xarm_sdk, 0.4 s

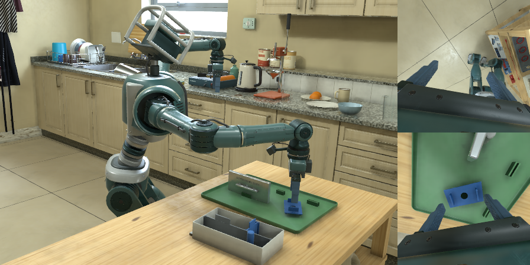R 492 -470 64, 0 0 -100, 24 97 0, 88. L 316 333 270, 0 0 -100, 0 -100 0, 110. Base. Camera 90 -1708 599, 7 96 -26, 100 -6 3
right.set_servo_cartesian([492.1, -470.1, 63.7, -179.8, -0.1, 166.0])
right.set_gripper_position(681)
left.set_servo_cartesian([316.2, 332.7, 269.6, 180.0, 0.0, 0.0])
left.set_gripper_position(850)
base.move(0.0, 0.0, 0.0)

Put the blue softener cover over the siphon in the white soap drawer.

right.set_servo_cartesian([492.8, -469.8, 29.1, -179.8, -0.1, 166.5])
right.set_gripper_position(640)
